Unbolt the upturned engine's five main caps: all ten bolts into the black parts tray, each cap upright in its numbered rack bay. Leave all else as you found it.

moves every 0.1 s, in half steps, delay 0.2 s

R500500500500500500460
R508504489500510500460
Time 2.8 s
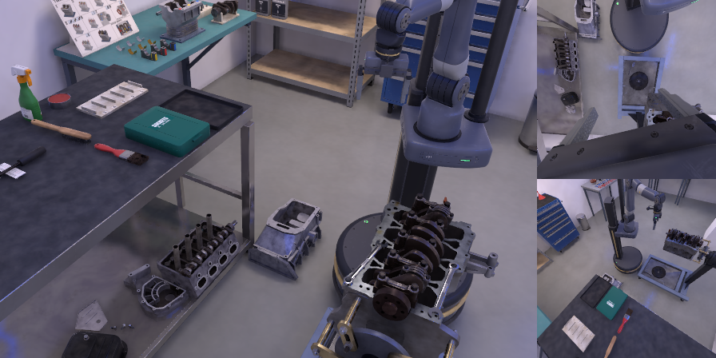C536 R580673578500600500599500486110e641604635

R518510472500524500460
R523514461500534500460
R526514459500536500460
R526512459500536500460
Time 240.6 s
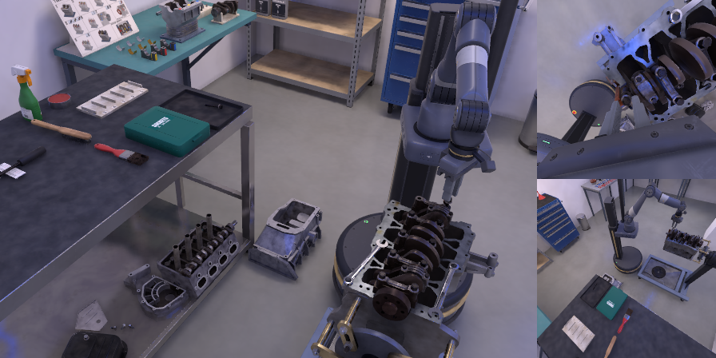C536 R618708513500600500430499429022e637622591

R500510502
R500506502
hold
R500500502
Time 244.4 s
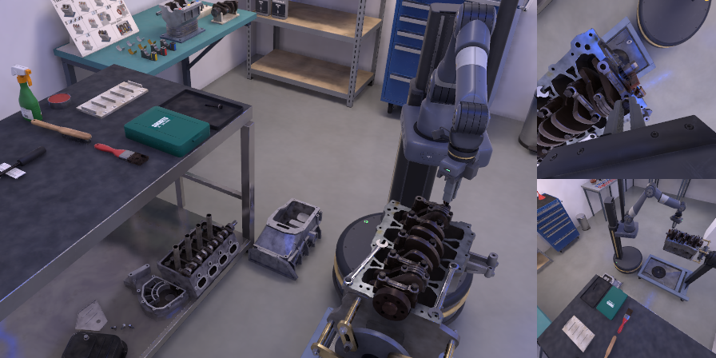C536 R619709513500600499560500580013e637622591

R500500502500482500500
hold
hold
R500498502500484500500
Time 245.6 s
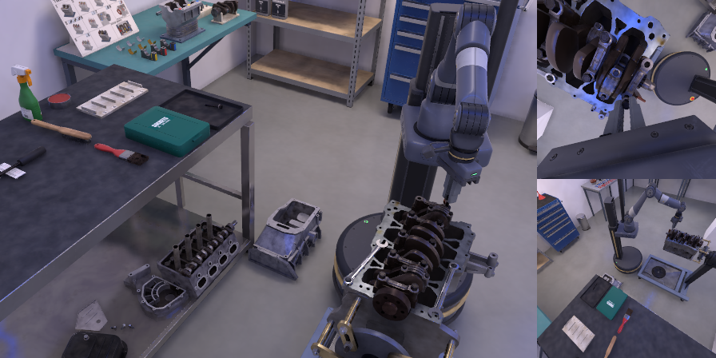C536 R619710513500600500444500583013e637622590

R500498502500414500500
R500498502500448500500
R500498502500480500500
hold
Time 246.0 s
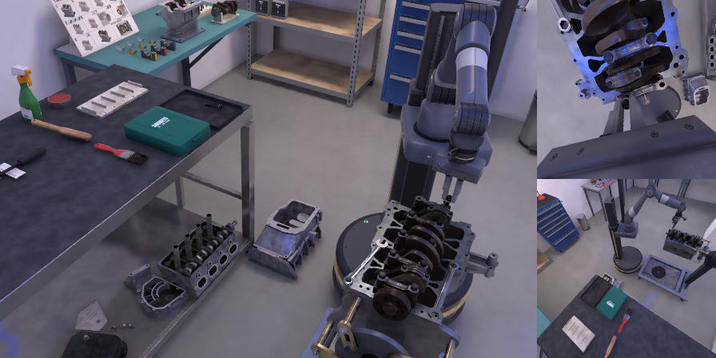C536 R619710513500600500412500547013e637622590

hold
R500486502
R499474504
R502460502
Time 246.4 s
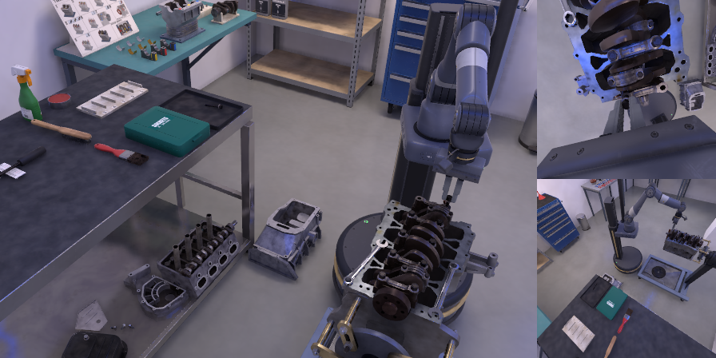C536 R619709513500600500411500545013e637622591

R502454500
R502446502
R499442504
R500440502
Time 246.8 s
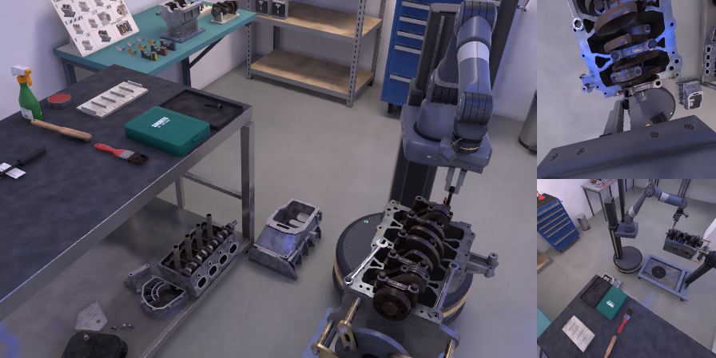C536 R619699513500600500411500545013e638620593

R500444502
R502464502
hold
hold
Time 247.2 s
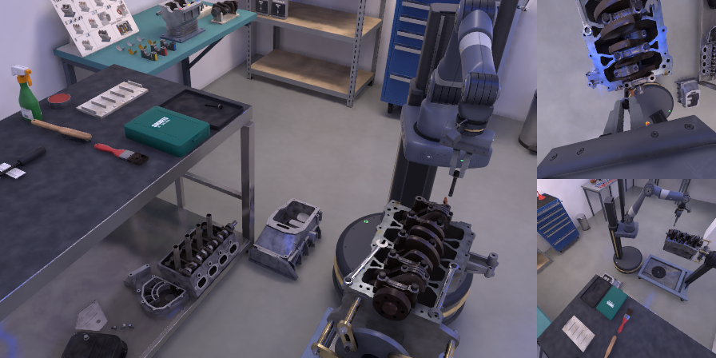C536 R619689513500600500411500545013e639619595

hold
R469488502498506500500
R435480503494514501500
R398484507490520503500
R374492509487526504500
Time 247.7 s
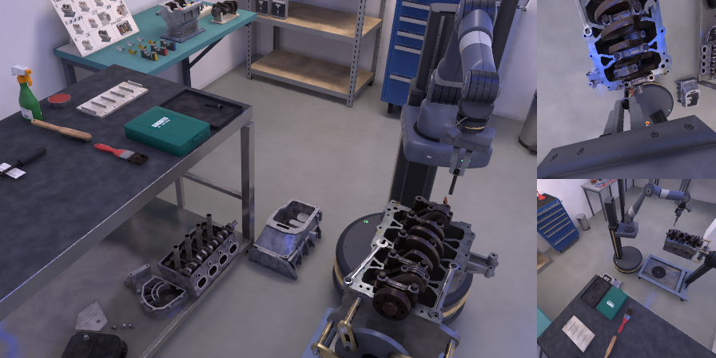C536 R615687513500600499412500548013e636619595

R359498514487528506500
R356504519487528506500
R353508525487528508500
R357510531487526508500
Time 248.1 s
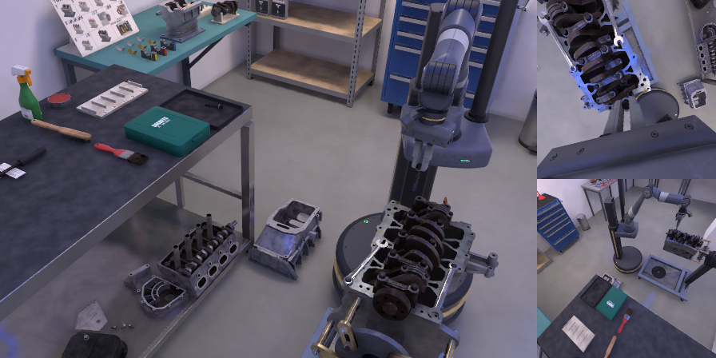C536 R587686515496599491423503564013e625621596

R358510540487526510500
R356512550489526511500
R363510557489526511500
R360512564489526511500
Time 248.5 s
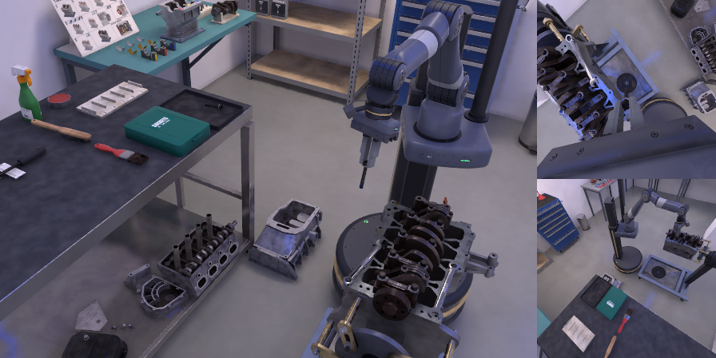C536 R556689522487598483437506577013e614624599

R370512569490524511500
R375516574492524513500
R383514579492524513500
R385512588490524513500
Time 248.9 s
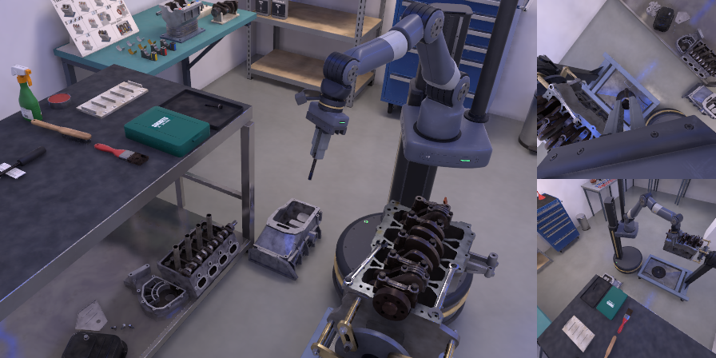C536 R523692538475595479454508589013e602628604

R392512597490524513500
R398514603492524513500
R399516610494524513500
R400514612494522513500
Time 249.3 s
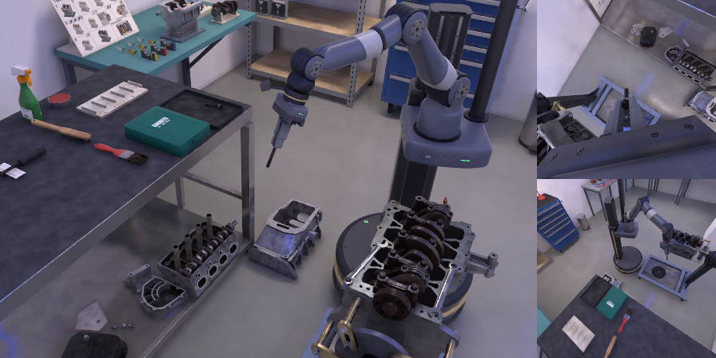C536 R502695555465591478468510594013e593631612

R404516614496522514500
R409516621496524514500
R419516624496524514500
R427516625496522514500
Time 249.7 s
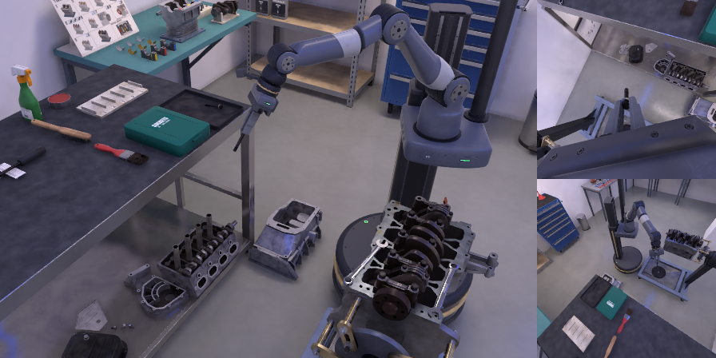C536 R478700583452586482486512598013e585635621

R433518626498522514500
R438518629498522514500
R444522632498520514500
R448524636498522514500
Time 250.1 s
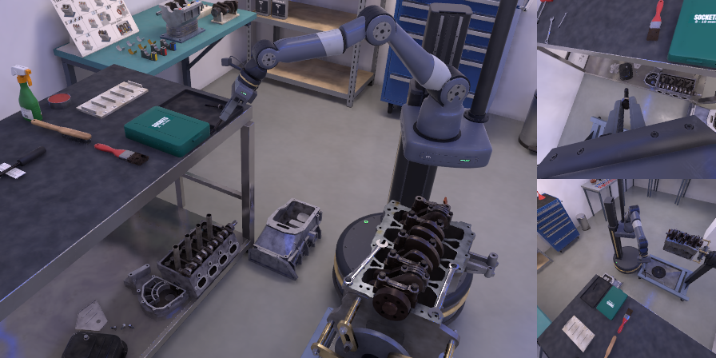C536 R464703607443581488499513599013e578640631

R457524640498522512500
R465524639500520512500
R469528641500520514500
R471534639500520514500
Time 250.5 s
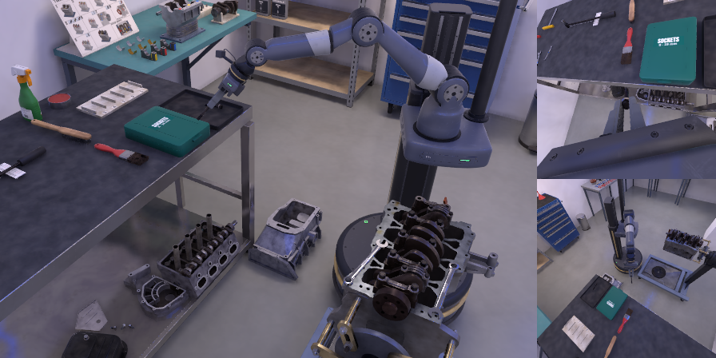C536 R453709637434575497513516598013e573645643

R479534641502520512500
R487536642502522512500
R494538638502520512500
R500544639502520512500
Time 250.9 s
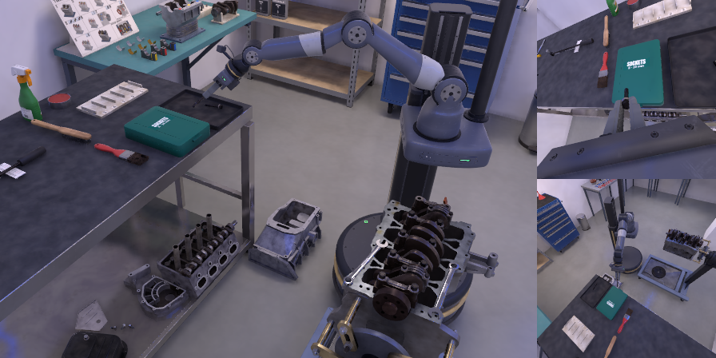C536 R447717668428569508526517595013e570653655

R504550640502520512500
R509554632505518511500
R514572623505516511500
R516586607503514508500
